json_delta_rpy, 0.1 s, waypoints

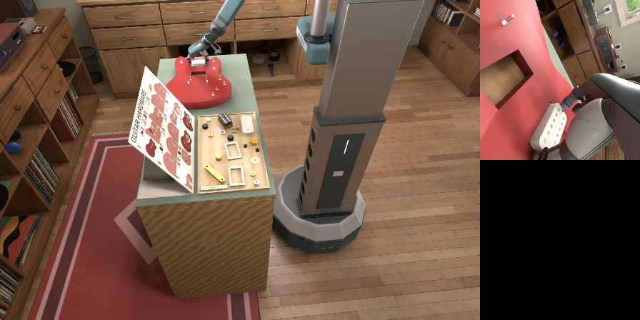R 383 626 919, 38 1 -93, 1 100 1, 45, tips 16 6 124, 16 86 126, 6 45 63. Base. Camera -1109 513 1728, 69 -4 -72, -8 -100 -2

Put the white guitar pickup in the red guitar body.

{"arm": {"position": {"x": 0.2, "y": 0.0, "z": -0.9}, "rotation": {"roll": 0.0, "pitch": 0.0, "yaw": -0.1}, "grip": 0.32, "thumb": {"thumb_x": 0.0, "thumb_y": 2.0, "thumb_z": 0.0}, "index": {"index_x": 0.0, "index_y": -2.0, "index_z": 0.0}, "middle": {"middle_x": 0.0, "middle_y": 0.0, "middle_z": -0.1}}, "base": {"forward": 0.2, "left": 0.0, "turn_left": 0.0}}
